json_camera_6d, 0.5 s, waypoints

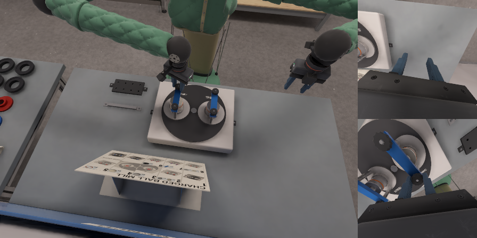R -3 -142 878, -1 45 89, -83 -50 25, 28. L 443 -120 780, -1 45 89, 96 26 -13, 50. Base. Camera 903, 0 -45 -89
{"right": {"position": [-0.003, -0.142, 0.878], "rotation": [-0.560, 0.740, -0.373, -0.829, -0.503, 0.246], "gripper": 0.028}, "left": {"position": [0.443, -0.120, 0.780], "rotation": [0.291, -0.854, 0.432, 0.957, 0.262, -0.126], "gripper": 0.050}, "base": [0.000, 0.000, 0.000]}

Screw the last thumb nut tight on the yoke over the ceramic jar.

{"right": {"position": [-0.001, -0.142, 0.878], "rotation": [-0.995, -0.088, 0.039, 0.096, -0.891, 0.444], "gripper": 0.000}, "left": {"position": [0.443, -0.120, 0.780], "rotation": [0.291, -0.853, 0.433, 0.957, 0.263, -0.126], "gripper": 0.050}, "base": [0.000, 0.000, 0.000]}
